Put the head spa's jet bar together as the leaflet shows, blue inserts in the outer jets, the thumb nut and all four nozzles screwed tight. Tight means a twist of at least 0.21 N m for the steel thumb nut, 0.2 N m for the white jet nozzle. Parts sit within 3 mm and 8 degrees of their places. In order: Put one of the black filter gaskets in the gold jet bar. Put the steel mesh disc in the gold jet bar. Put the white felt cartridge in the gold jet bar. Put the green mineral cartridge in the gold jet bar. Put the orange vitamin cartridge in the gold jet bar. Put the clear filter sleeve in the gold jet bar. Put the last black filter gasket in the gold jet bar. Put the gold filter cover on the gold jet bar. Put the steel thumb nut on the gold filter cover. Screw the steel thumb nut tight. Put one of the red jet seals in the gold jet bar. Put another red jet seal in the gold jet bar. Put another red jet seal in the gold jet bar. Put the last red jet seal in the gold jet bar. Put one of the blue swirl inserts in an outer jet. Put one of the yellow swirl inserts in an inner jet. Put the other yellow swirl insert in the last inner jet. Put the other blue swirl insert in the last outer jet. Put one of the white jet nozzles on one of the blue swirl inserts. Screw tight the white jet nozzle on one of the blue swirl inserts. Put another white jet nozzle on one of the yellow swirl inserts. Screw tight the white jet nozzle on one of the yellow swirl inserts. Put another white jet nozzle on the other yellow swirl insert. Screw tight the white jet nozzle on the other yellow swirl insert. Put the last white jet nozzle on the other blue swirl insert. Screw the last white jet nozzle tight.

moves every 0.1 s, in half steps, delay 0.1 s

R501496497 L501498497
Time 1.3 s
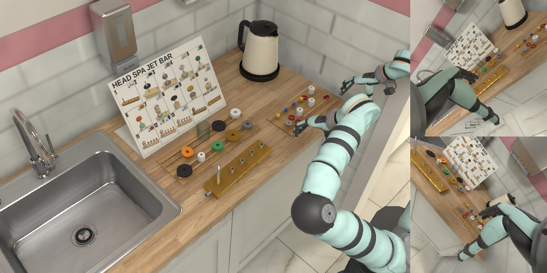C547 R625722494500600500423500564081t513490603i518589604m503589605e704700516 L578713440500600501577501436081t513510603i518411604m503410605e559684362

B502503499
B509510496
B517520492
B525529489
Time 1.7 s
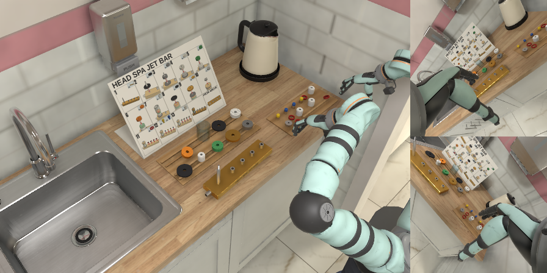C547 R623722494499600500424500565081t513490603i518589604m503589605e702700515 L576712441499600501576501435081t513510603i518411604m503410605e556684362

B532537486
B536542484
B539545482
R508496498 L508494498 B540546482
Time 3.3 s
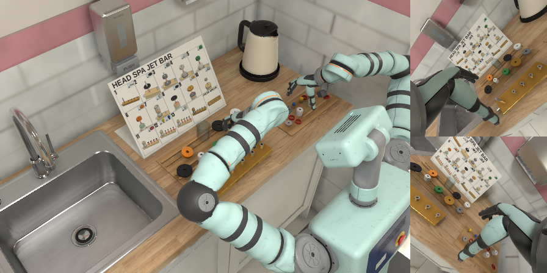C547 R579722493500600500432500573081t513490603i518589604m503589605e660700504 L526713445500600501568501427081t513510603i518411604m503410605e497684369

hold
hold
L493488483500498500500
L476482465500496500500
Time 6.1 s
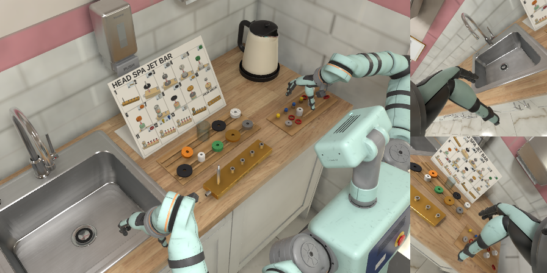C547 R579722493500600500432500573081t513490603i518589604m503589605e660700504 L466713365499600500593501462081t513510603i518411604m503410605e509715302

L504494500
L506492499
hold
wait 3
R500498496497500502500
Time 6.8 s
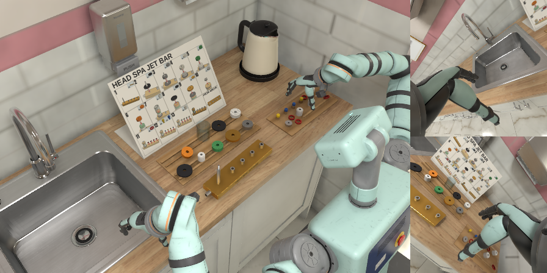C547 R579722493500600500432500573081t513490603i518589604m503589605e660700504 L466713365499600500593501462081t513510603i518411604m503410605e509715302

R496500489492500502500
R491502480486500503500
R486504471478500506500e492500502
R481502462470500508500e491498500
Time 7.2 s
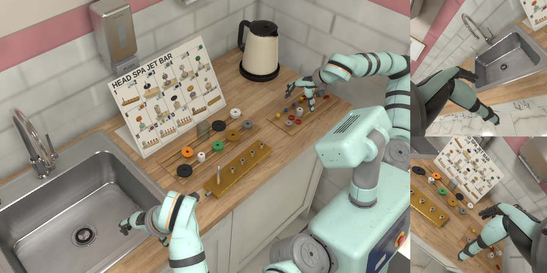C547 R577723490498600493432504573081t513490603i518589604m503589605e659701505 L466713365499600500593501462081t513510603i518411604m503410605e509715302

R477500451461500508500e486500503
R472498442453502510500e484502504
R472492433443506509500e482504505
R469484425435510507500e474506508
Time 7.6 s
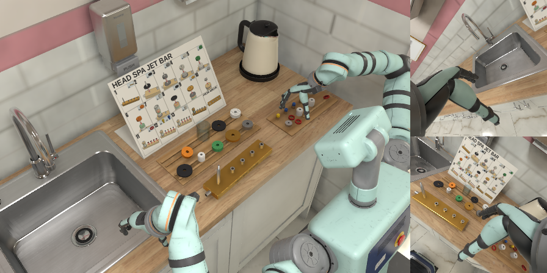C547 R571723478492594466432520570081t513490603i518589604m503590605e656700505 L466713365499600500593501462081t513510603i518411604m503410605e509715302

R467472420427512504500e477506508
R466458416417516503500e476506507
R465442417407522497500e474508508
R462426425398526491500e472508507
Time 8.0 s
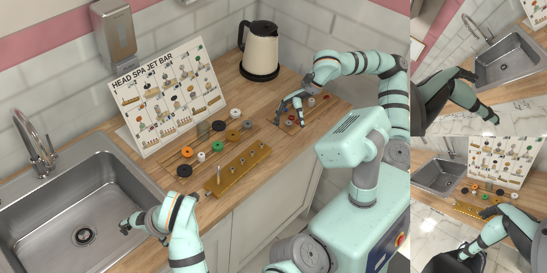C547 R562715456483555418438559553081t513490603i518589604m503590605e649701507 L466713365499600500593501462081t513510603i518411604m503410605e509715302

R458412438391530481500e473512509
R455400457383532472500e469510506
R447394479376532464500e466510505
R440394504373532454500e464514506
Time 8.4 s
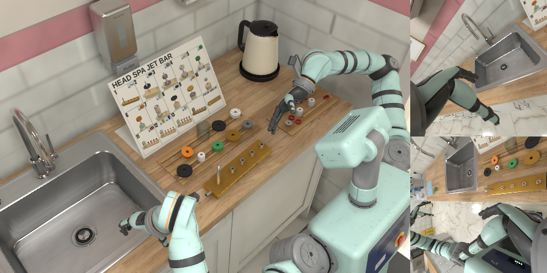C547 R551692444464482408459591498081t513490603i518589604m503590605e642702508 L466713365499600500593501462081t513510603i518411604m503410605e509715302

R432402529367532444500e464516506
R425420554363530437500e462518505
R419440573361528432500e466518505
R420456582359530433500
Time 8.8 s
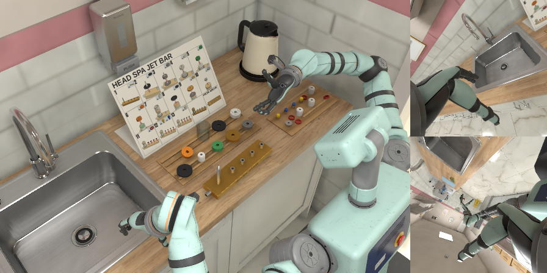C547 R535672452432440457485569429081t513490603i518589604m503590605e636704509 L466713365499600500593501462081t513510603i518411604m503410605e509715302

R431470578371532442500
R450482567388532453500
R466494558400534457500
R479508548404534460500e469502494
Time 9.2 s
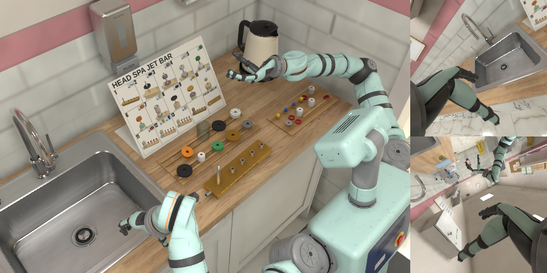C547 R518667471408470524478488403081t513490603i518589604m503590605e629706508 L466713365499600500593501462081t513510603i518411604m503410605e509715302

R490520540409532461500e471500493
R499530531414532466500e471502493
R504544523419532465500e468504493
R504558516423530461500e465504490
